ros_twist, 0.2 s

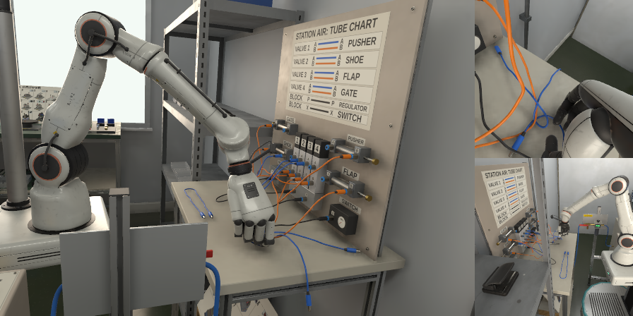R 541 -277 878, 22 30 -93, -5 -95 -32, 10, tips 25 44 155, 25 90 157, 9 61 105, -14 57 94, -30 55 84. Base. Camera 74 -988 1311, 46 85 -24, 88 -46 8

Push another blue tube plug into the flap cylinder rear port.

twist: {linear: {x: 0.002, y: 0.002, z: -0.023}, angular: {x: 0.00, y: 0.00, z: 0.00}}
gripper: {position: 0.010}
thumb: {thumb_x: 0.000, thumb_y: 0.000, thumb_z: 0.000}
index: {index_x: 0.000, index_y: 0.000, index_z: 0.000}
middle: {middle_x: 0.000, middle_y: 0.000, middle_z: 0.000}
ring: {ring_x: 0.000, ring_y: 0.000, ring_z: 0.000}
little: {little_x: 0.000, little_y: 0.000, little_z: 0.000}
cmd_vel: {linear: {x: 0.000, y: 0.000}, angular: {z: 0.00}}
